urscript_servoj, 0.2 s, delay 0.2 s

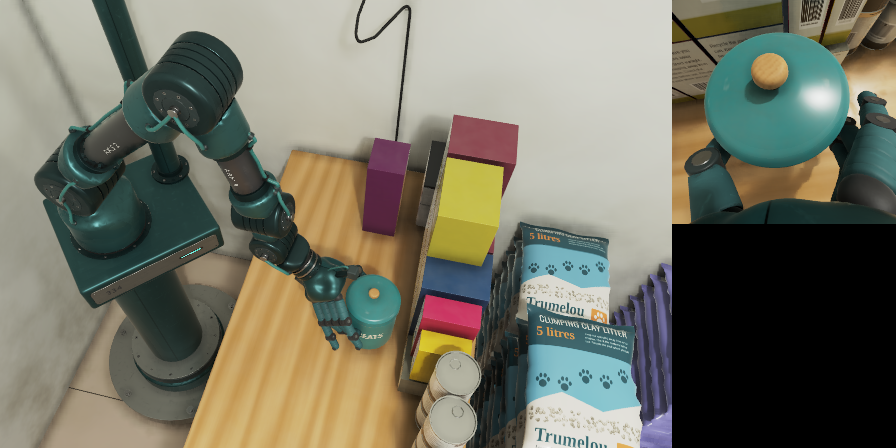R joints -38 39 133 -1 -38 93, 473 364 99, 55 45 -70, 60 -80 -4, 92, tips 0 -59 145, 35 84 142, 12 53 147, -12 49 147, -35 85 142. Camera 875 46 1157, -47 30 -83, 53 85 1
servoj([-0.6718, 0.6855, 2.3262, -0.0099, -0.6605, 1.6155])
rq_move(69)
set_thumb([0.000, -0.059, 0.145])
set_index([0.035, 0.084, 0.142])
set_middle([0.012, 0.053, 0.147])
set_ring([-0.012, 0.049, 0.147])
set_little([-0.035, 0.085, 0.142])

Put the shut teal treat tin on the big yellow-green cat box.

servoj([-0.7079, 0.4692, 2.3256, 0.0204, -0.4443, 1.6553])
rq_move(100)
set_thumb([0.000, -0.025, 0.143])
set_index([0.035, 0.078, 0.146])
set_middle([0.012, 0.025, 0.144])
set_ring([-0.012, 0.023, 0.144])
set_little([-0.035, 0.081, 0.144])
